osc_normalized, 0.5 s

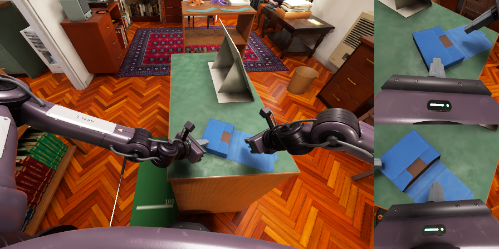R 469 -214 54, 50 23 -83, 53 -84 9, 0. L 451 -45 44, 57 -60 -56, -73 -69 1, 0. Base. Camera 129 -9 548, 63 6 -77, 9 -100 -1

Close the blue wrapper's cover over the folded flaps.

[-0.094, -0.283, -0.024, -0.068, -0.034, -0.539, 0.99, 0.000, 0.000, 0.000, 0.000, 0.000, 0.000, 0.97, 0.000, 0.000, 0.000]
